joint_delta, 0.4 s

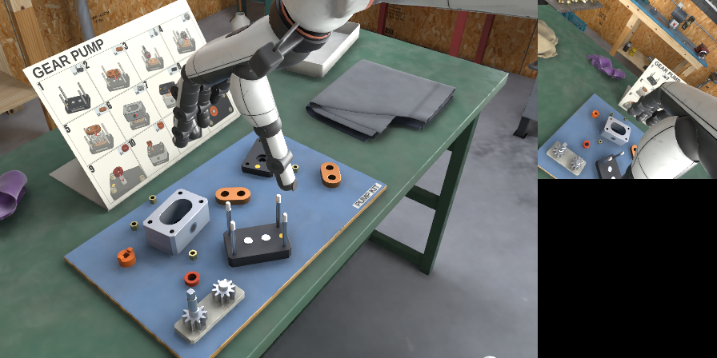R joints 4 -17 114 -11 53 -20, 539 -3 310, 0 0 -100, 100 0 0, 136, tips 21 -15 175, 30 148 177, 6 149 178, -18 150 173, -40 147 146. Torso joints 505. Base. Camera 199 396 708, 44 -62 -64, -82 -58 0

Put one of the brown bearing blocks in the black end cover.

R500500500500500500471t500500500i493500499m502426462r502427475l506446502
